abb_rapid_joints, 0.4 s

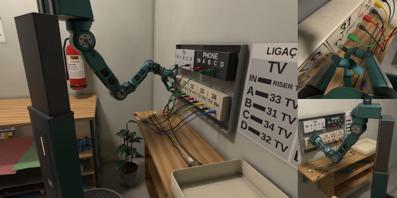R joints 16 26 103 -41 -72 165, 513 -305 218, -10 -73 -68, -89 36 -26, 14, tips 0 29 106, 7 4 150, -7 4 150. Torso joints 722. Base. Camera -420 -826 493, 74 60 -30, 63 -78 1
MoveAbsJ [16.0,26.4,103.3,-40.8,-71.9,165.5], vmax, fine, tool0;
g_MoveTo 13.5;
Set_thumb [0.0,29.1,106.2];
Set_index [6.9,4.0,150.1];
Set_middle [-7.1,4.1,149.6];
Set_torso [722.4];
Set_base [0.0,0.0,0.0];

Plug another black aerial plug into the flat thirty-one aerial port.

MoveAbsJ [15.9,26.4,103.4,-40.9,-72.1,165.4], vmax, fine, tool0;
g_MoveTo 27.1;
Set_thumb [0.0,29.0,104.3];
Set_index [15.9,9.0,149.1];
Set_middle [-16.1,9.1,148.6];
Set_base [-0.1,0.0,0.0];
